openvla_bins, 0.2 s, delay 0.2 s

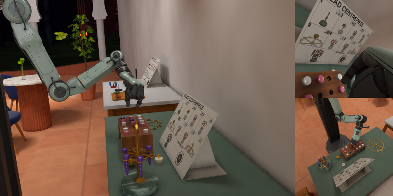R -73 30 1436, -11 99 -4, 81 7 -58, 22, tips 19 28 149, 20 85 150, 8 53 89, -13 49 79. Camera 594, -5 -97 -23

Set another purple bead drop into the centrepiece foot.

125 145 151 128 127 128 49 128 128 128 128 128 128 128 128 128 128 128 128
